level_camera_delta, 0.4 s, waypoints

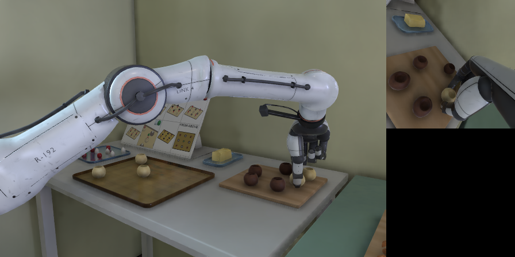R 294 305 840, 0 100 0, 28 0 96, 21, tips 21 36 176, 22 94 178, 9 62 100, -14 57 89, -30 56 80. Base. Camera 343, 0 19 98, 100 1 0

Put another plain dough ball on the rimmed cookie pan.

R483466499500500500485t501511498i501490498m500500494r499501495l500501496 B500500500
